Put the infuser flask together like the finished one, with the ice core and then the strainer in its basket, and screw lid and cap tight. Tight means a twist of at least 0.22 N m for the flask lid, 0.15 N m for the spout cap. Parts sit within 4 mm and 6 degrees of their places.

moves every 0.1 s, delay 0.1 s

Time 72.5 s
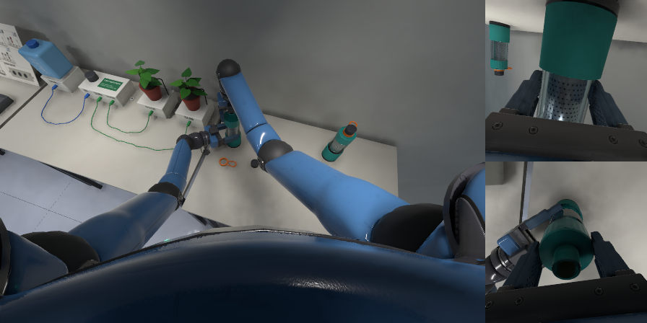C563 R487668387500600500599500516068e522621316 L489690388587521545454500589065e443640291

hold
hold
R500501500
hold
R500502499
hold
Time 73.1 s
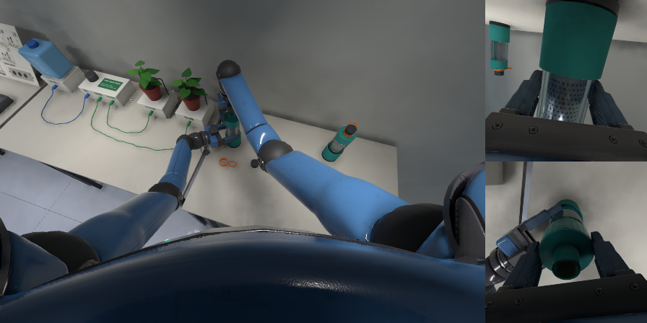C563 R487669387500600500599500516068e522621316 L489690388587521545454500589065e443640291

R500501500
hold
hold
R500501499
R500502499
R500503500
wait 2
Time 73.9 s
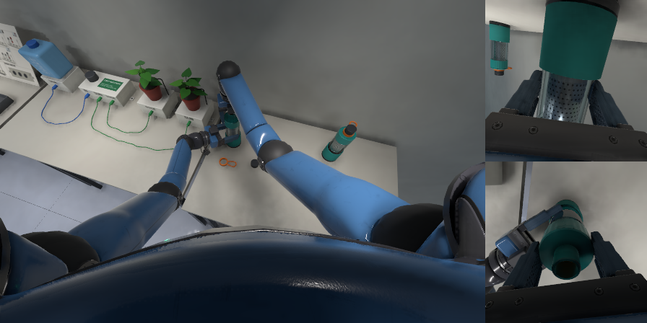C563 R487669387500600500599500516068e522621316 L489690388587521545454500589065e443640291

R500504499500507500504
R500504499500516500500
R500504500500524500500
R500504500500530501500
R500504499500532501500
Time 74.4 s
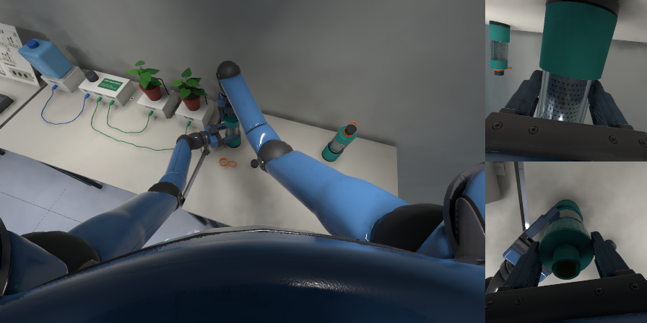C563 R487669387500600500598500482068e522621316 L489690388587521545454500589065e443640291

R500504499500532500500
R500504500500533500500
R500504500500533500500
R500503500500533500500
R499503500500532500500
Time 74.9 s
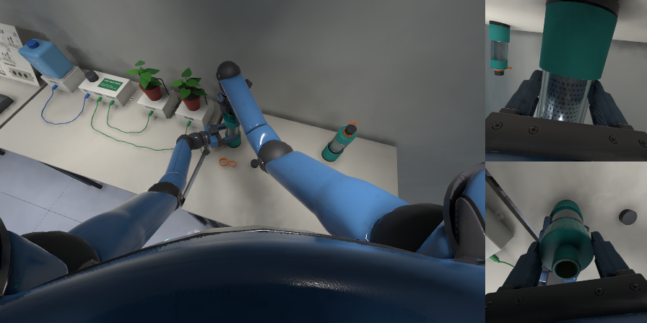C563 R487670387501600500570500429068e522621316 L489690388587521545454500589065e443640291

R499503500500532500500
R500503500500533501500
R500503500500533501500
R499503500500533500500
R499503500500533500500
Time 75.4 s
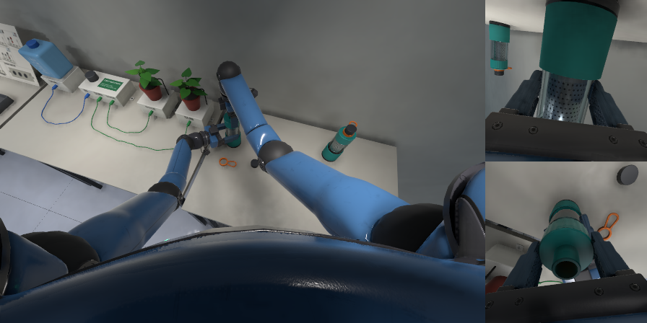C563 R488670387500600500517500401068e522621316 L489690388587521545454500589065e443640291

R499503500500532500500
R499503501500532500500
R499503501500530500500
R499503501500519500500
R500503501501507500500 L500500499
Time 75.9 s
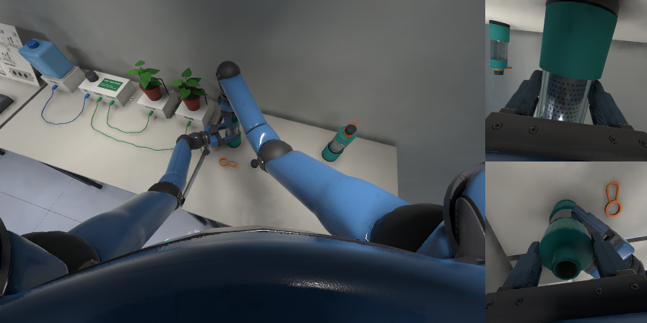C563 R487670387501600499466500406068e522621316 L489690388587521545454501589065e442640292

hold
hold
R499503501500508500500
R499503501500517500500
R499503501501525500500
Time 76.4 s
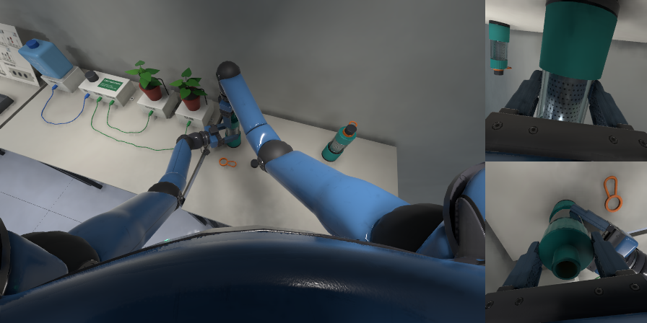C563 R487670387501600499454500411068e522621316 L489690388587521545454501589065e442640291

R500503501501531500500
R500503501500533500500
R500503501500534500500
R500503501501534500500
R500503501501534500500
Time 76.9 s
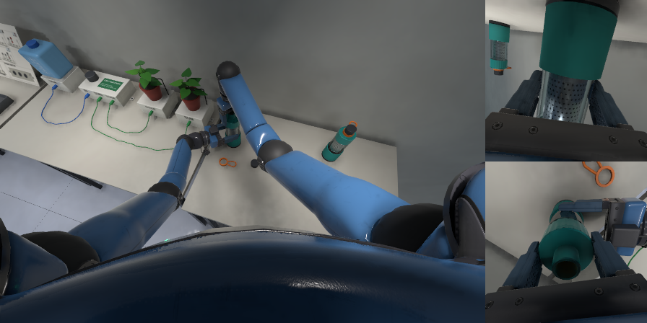C563 R487670386500600499411500454068e522621316 L489690388587521545454501589065e443640291

R500503501500534500500
R500503502500534500500
R500503501500534500500
R500503501501534500500
R500503501501534500500
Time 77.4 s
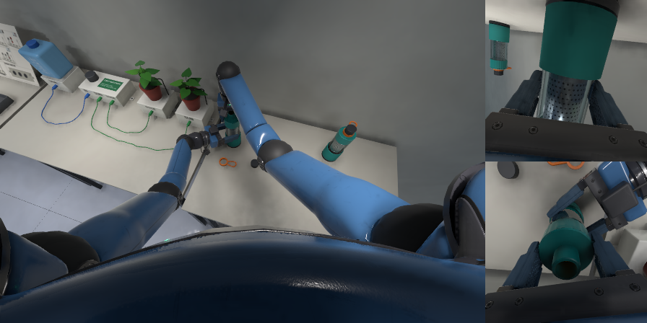C563 R487670386500600500401500515068e522621316 L489690388587521545454501589065e443640291

R500503501500534500500
R501502501500534500500
R501502501500532500500
R501502501500520500500
hold
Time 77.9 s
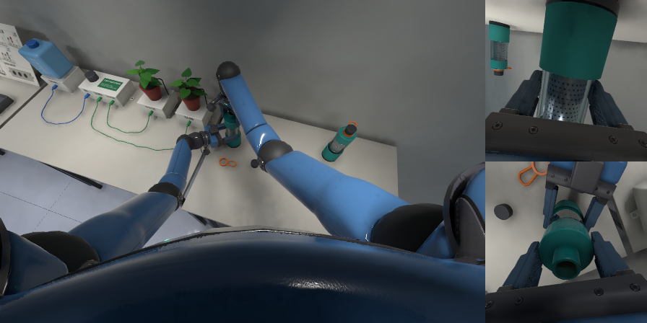C563 R487670386500600500423500564068e522621316 L489690388587521545454501589065e443640291

hold
R501502501500509500500
R501503501500517500500
R501503501500524500500
R501502501500530500500
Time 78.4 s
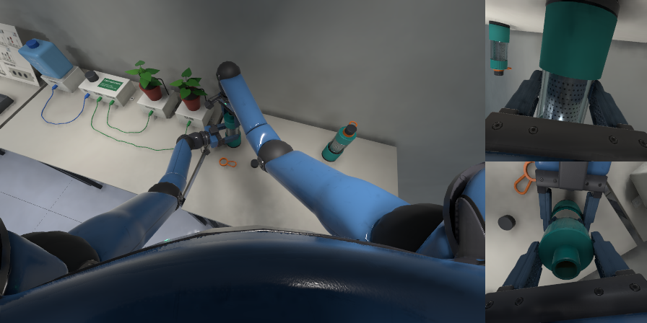C563 R487670386500600500440500580068e522621316 L489690388587521545454500589065e443640291

R501502501500533500500
R501502501500533500500
R501502501500533500500
R501502501500530500500
R501502501500519500500
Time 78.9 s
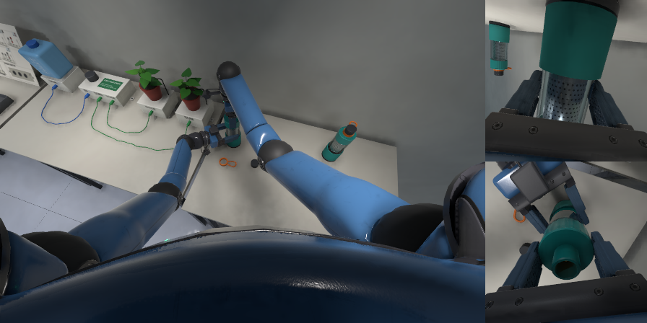C563 R487670387499600500495500600068e522621316 L489690388587521545454500589065e443640291

hold
hold
R501502500500508500500
R501502500500517500500
R501502501500523499500
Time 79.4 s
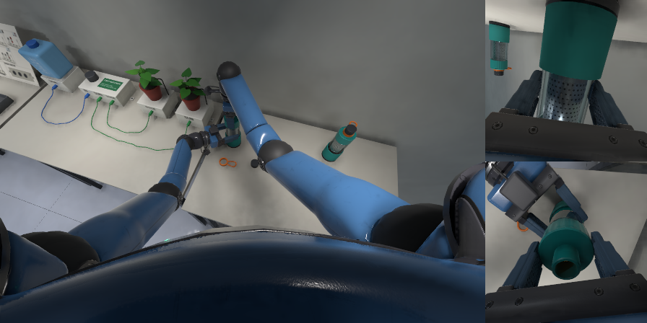C563 R487670387499600500513500599068e523621316 L489690388587521545454500589065e443640291

R501502501500526499500
R501502500500528500500
R501502500500529500500
R501502500500529500500
R501502500500527500500
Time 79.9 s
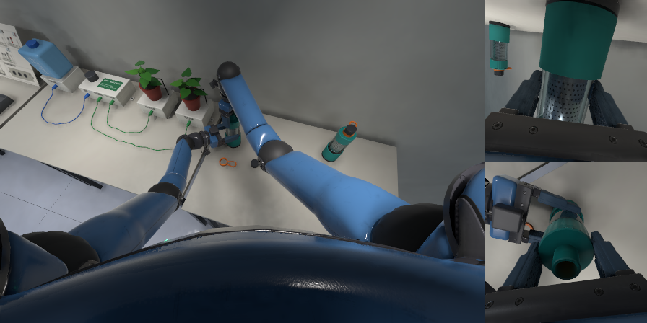C563 R487670387500600500560500580068e522621316 L489690388587521545454500589065e443640291

R501502500500517500500
hold
hold
R501502500500501500514
R501502500500501500512
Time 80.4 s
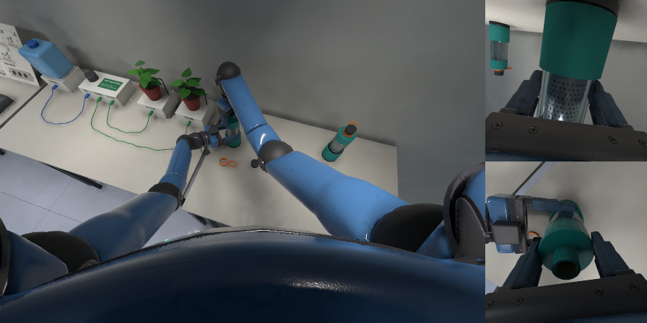C563 R487670387500600500572500570068e523621316 L489690388587521545454500589065e443640291

hold
hold
hold
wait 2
R500499500
R499498500500497500500
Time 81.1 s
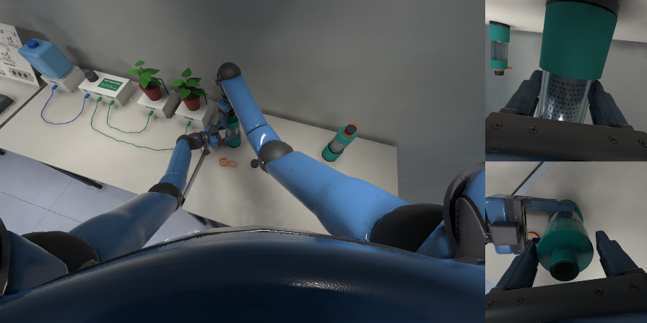C563 R487671387500600500572500569080e523621315 L489690387587521545454500589065e443640291

R499499500500485500500
R500500499500471500500
R500500499500459500500
R500499500500450500500
R500499500500447500500
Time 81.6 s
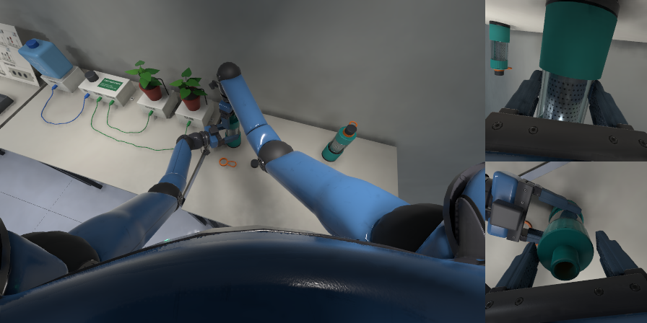C563 R487671387500600500530500595080e522621316 L489690387587521545454500589065e443640291

R500500500500446500500
R500500500500446500500
R500499500500446500500
R500499500500446500500
R500499500500446500500
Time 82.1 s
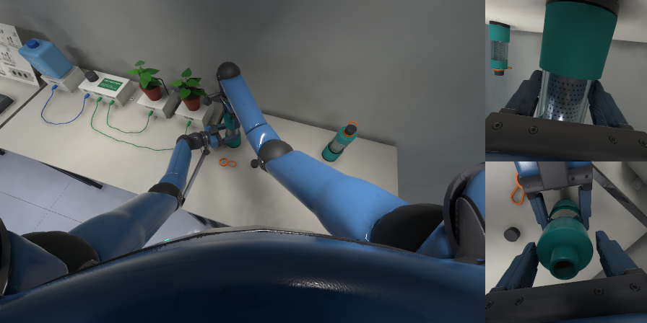C563 R487671387500600500434500575080e522621316 L489690387587521545454500589065e443640291

R500500499500446500500
R500500499500446500500
R500500500500446500500
R500500500500446500500
R500499500500446500500
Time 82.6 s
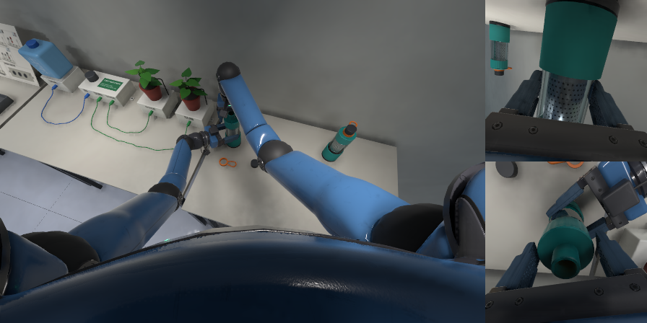C563 R487671387500600500402500482080e522621316 L489690387587521545454500589065e443640291

R500499500500446500500
R500500500500446500500
R500500499500447500500
R500500499500447500500
R500500500500446500500
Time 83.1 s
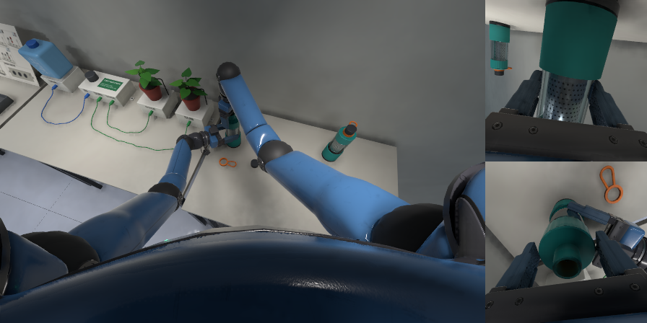C563 R487671387500600500464500407080e522621315 L489690387587521545454500589065e443640291

R500500500500446500500
R500499500500448500500
R500499500500459500500
R500500500500472500500
R500500499501486500500
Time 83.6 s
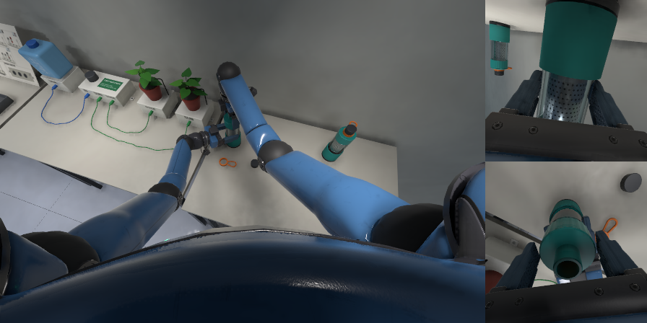C563 R487670387500600500549500413080e522621316 L489690387587521545454500589065e443640291

hold
R500500500500500500500
hold
hold
hold
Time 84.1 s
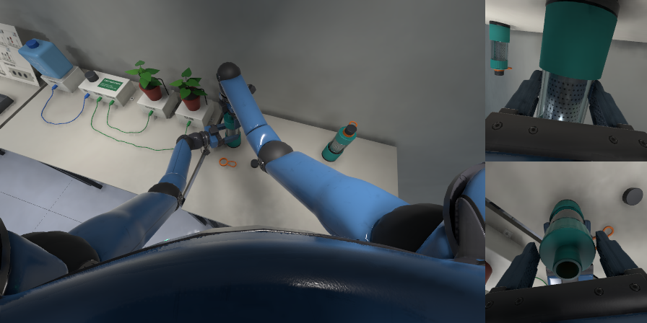C563 R487671387500600500556500417080e522622315 L489690387587521545454500589065e443640291

hold
R500500499
R499500498
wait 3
R501499501500500500494
R502499501
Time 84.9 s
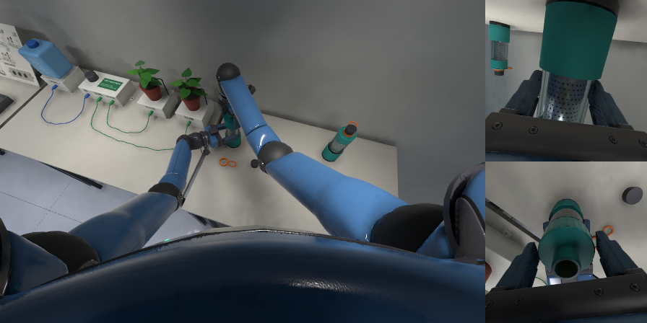C563 R487671386500600500556500417080e522622315 L489690387587521545454500589065e443640291

hold
hold
hold
R500500499500500500494
hold
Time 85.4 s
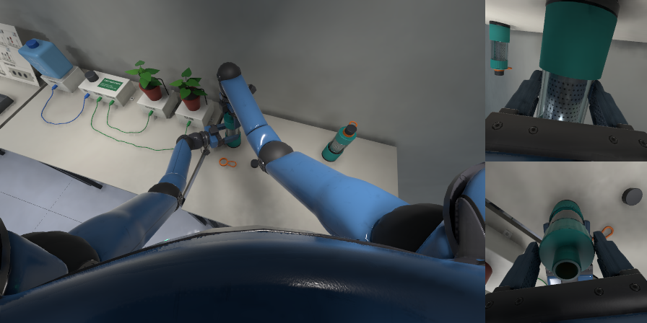C563 R488671387500600500556500417069e523622315 L489690387587521545454500589065e443640291

R500500500500500500494
hold
hold
R500501500500507500500
R500501500500516500500
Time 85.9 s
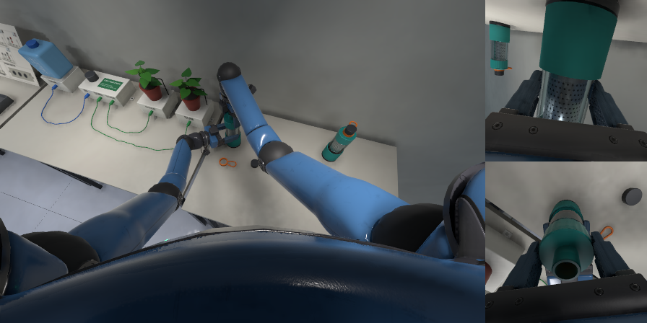C563 R488671387500600500553500415068e523622315 L489690387587521545454500589065e443640291

R500501500500521500500
R499501500500523500500
R499501500500523500500
R499501500500524500500
R500501500500524500500
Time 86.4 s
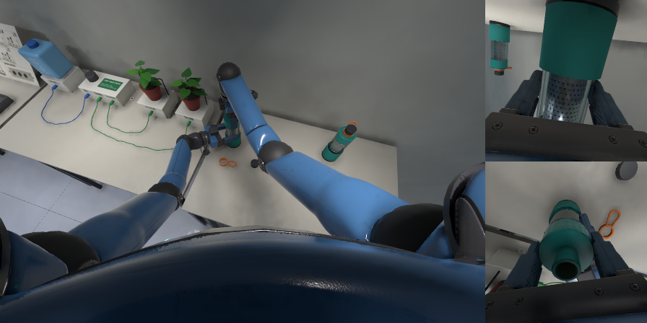C563 R488671387500600500513500401068e522622315 L489690388587521545454501589065e442640291

R500501500500524500500
R500501500500524500500
R500501500500524500500
R500501500500524500500
R500501501500524500500
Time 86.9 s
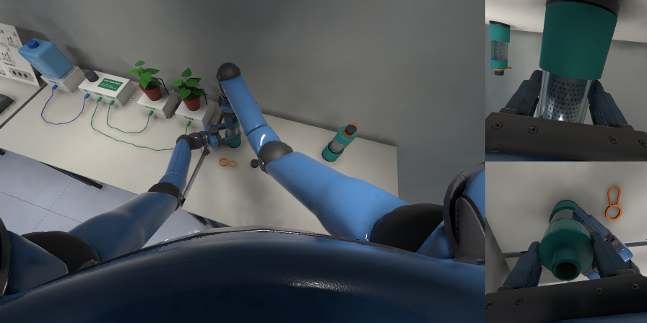C563 R488671386500600500469500405068e523622315 L489690388587521545454501589065e443640291

R499501501500524500500
R499501501500523500500
R500501501500514500500
hold
hold
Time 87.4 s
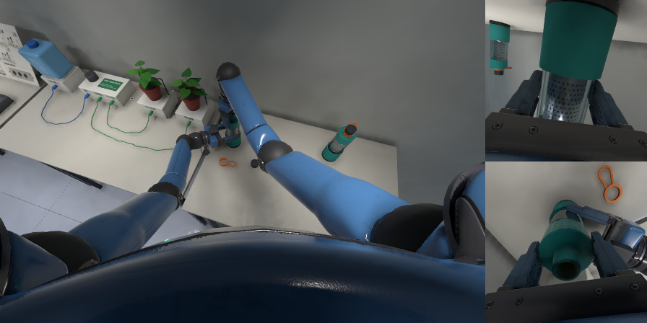C563 R488671386500600499442500419068e522621316 L489690388587521545454501589065e443640291

R500501501501508500500
R500501501500516500500
R500501501500519500500
R500501501500520500500
R500501501501520500500
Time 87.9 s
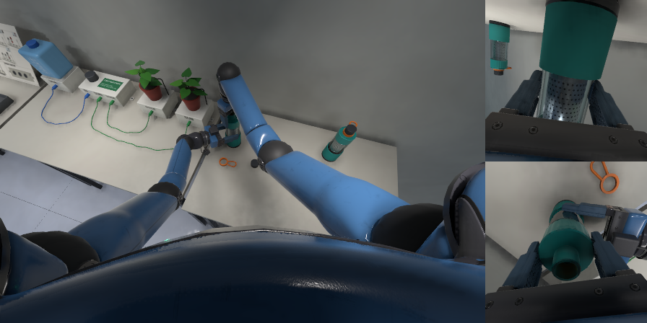C563 R487671386500600499423500437068e522621316 L489690388587521545454501589065e443640291

R500501501501518500500
R500501501500512500500
hold
hold
R500501501500508500500
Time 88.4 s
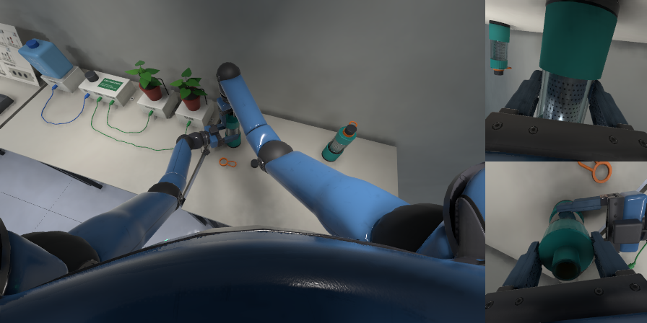C563 R487671386500600499413500451068e522621316 L489690388587521545454501589065e443640291

R500501501500516500500
R500501501500522500500
R501501501501524500500
R501501501501516500500
R501501501500506500500
